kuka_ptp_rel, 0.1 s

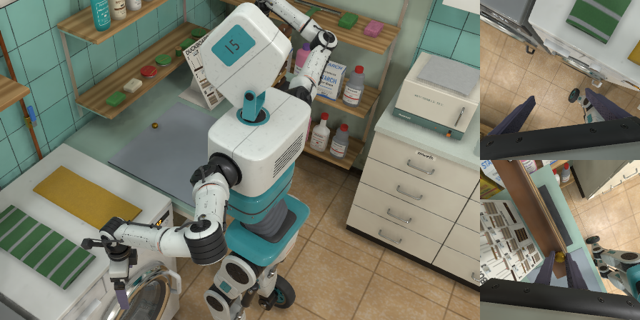R joints 140 78 -115 86 -81 114 129, 384 -522 1139, 0 1 -100, -86 51 0, 27. L joints 55 135 -79 130 100 -64 35, 149 517 947, 0 0 -100, 64 -77 -1, 128. Torso joints 391. Base. Camera -519 990 2254, 38 -60 -71, -82 -57 5

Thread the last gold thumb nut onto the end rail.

R: PTP_REL {A1 -0.23, A2 -1.18, A3 0.32, A4 -0.20, A5 0.61, A6 -0.03, A7 0.00}
R: GRIP(41.0)
L: PTP_REL {A1 -0.01, A2 0.03, A3 0.05, A4 0.07, A5 -0.01, A6 -0.02, A7 0.07}
